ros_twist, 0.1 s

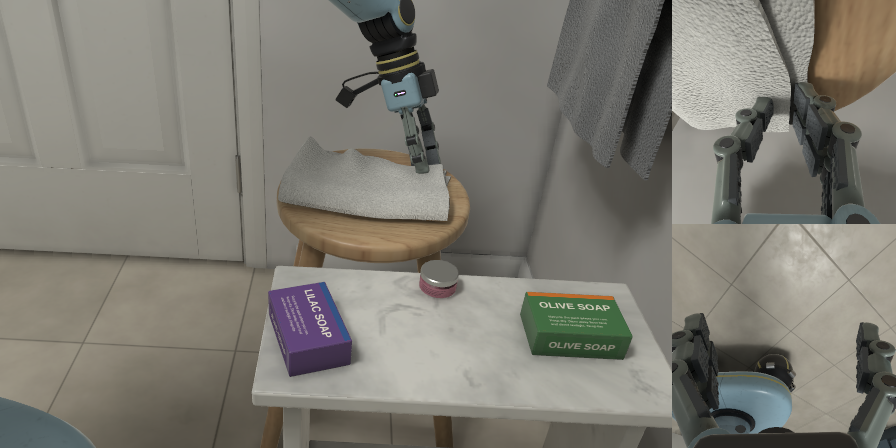R 628 -243 541, -1 0 -100, 0 -100 0, 104. L 99 813 476, 40 5 -91, -49 86 -16, 19. Camera 645 97 955, -60 58 -56, 68 73 4

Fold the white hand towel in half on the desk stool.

right_twist: {linear: {x: 0.000, y: 0.000, z: 0.000}, angular: {x: 0.00, y: 0.00, z: 0.00}}
right_gripper: {position: 0.104}
left_twist: {linear: {x: 0.001, y: 0.004, z: 0.049}, angular: {x: 0.00, y: 0.00, z: 0.00}}
left_gripper: {position: 0.019}
